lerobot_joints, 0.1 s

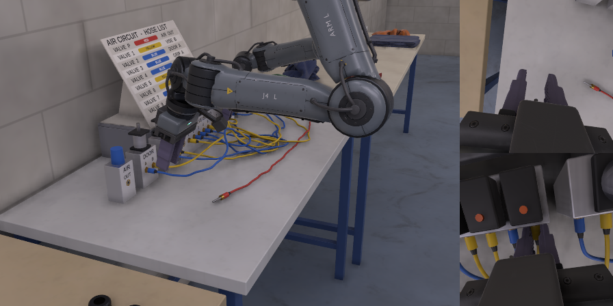R joints 4 15 19 71 -34 -55 15, 489 -440 60, 34 0 -94, 0 -100 0, 13. L joints -32 7 6 130 -39 -76 40, 307 246 193, 34 0 -94, 0 -100 0, 30. Torso joints 693. Base. Camera -253 1106 625, 40 -83 -38, -91 -42 -3
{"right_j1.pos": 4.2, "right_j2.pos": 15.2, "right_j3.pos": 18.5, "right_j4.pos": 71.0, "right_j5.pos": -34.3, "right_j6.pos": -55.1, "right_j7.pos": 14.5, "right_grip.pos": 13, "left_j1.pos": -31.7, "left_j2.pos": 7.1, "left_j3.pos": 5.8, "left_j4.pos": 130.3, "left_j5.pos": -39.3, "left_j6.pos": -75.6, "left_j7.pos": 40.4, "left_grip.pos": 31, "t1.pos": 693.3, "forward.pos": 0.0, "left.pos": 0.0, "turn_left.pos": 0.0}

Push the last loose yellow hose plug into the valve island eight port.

{"right_j1.pos": 4.1, "right_j2.pos": 15.2, "right_j3.pos": 18.6, "right_j4.pos": 71.1, "right_j5.pos": -34.7, "right_j6.pos": -55.1, "right_j7.pos": 14.4, "right_grip.pos": 28, "left_j1.pos": -31.8, "left_j2.pos": 7.2, "left_j3.pos": 5.8, "left_j4.pos": 130.3, "left_j5.pos": -39.2, "left_j6.pos": -75.5, "left_j7.pos": 40.4, "left_grip.pos": 31, "t1.pos": 693.4, "forward.pos": -0.2, "left.pos": 0.0, "turn_left.pos": 0.0}
